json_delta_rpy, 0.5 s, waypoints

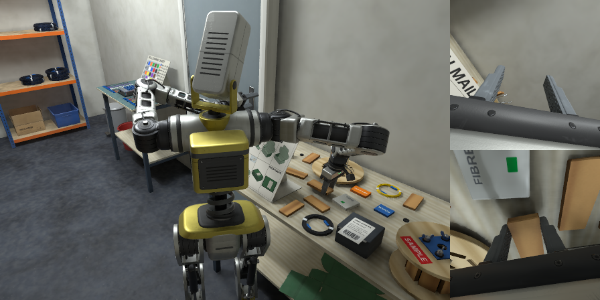R 143 -486 836, 16 8 -98, -52 86 -1, 45. L 405 -205 1170, 50 -87 0, -50 -28 82, 63. Base. Camera -932 86 1620, 88 -11 -46, -13 -99 -2

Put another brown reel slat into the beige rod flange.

{"right": {"position": {"x": 82.2, "y": -22.1, "z": 151.0}, "rotation": {"roll": 0.9, "pitch": -0.9, "yaw": -1.0}, "grip": 0.32}, "left": {"position": {"x": -0.1, "y": 0.1, "z": 0.0}}}
